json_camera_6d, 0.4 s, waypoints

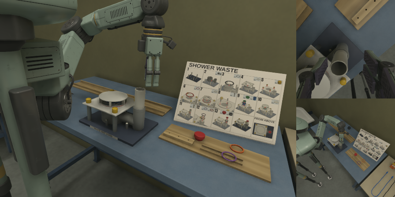R 5 -71 638, -7 92 38, 23 38 -89, 62. Base. Camera 1252, 7 -93 -37
{"arm": {"position": [0.005, -0.071, 0.638], "rotation": [0.970, -0.030, 0.242, 0.235, 0.383, -0.894], "gripper": 0.062}, "base": [0.000, 0.000, 0.000]}

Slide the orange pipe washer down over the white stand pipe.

{"arm": {"position": [0.142, -0.002, 0.627], "rotation": [0.970, -0.031, 0.241, 0.234, 0.383, -0.894], "gripper": 0.062}, "base": [0.000, 0.000, 0.000]}
